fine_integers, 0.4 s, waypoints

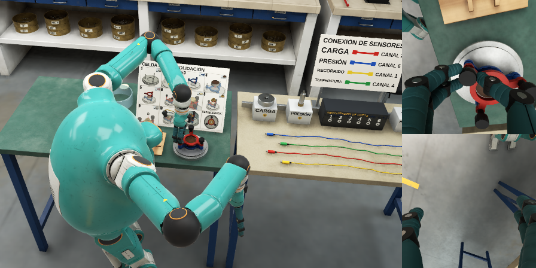R 297 -383 162, 0 0 -100, 0 100 0, 126, tips 0 -75 146, 12 74 147, -12 74 147. L 323 113 86, -3 -1 -100, 68 74 -3, 17, tips 0 18 146, 12 -17 147, -12 -15 146. Base. Camera -185 -1083 1260, 34 67 -66, 91 -42 4
29672,-38288,16172,27,-31376,-23,12610,0,-7490,14558,1151,7365,14673,-1152,7366,14673,32315,11308,8583,-11316,-29097,343,1654,0,1764,14568,1152,-1714,14692,-1152,-1485,14624,0,0,0

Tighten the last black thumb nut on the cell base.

29675,-38287,16167,26,-31375,-21,12610,0,-7487,14560,1152,7360,14675,-1152,7360,14675,32365,11154,8462,-20662,-23310,232,192,0,1067,14325,1151,-1014,14491,-1151,-1040,14495,-11,-12,2
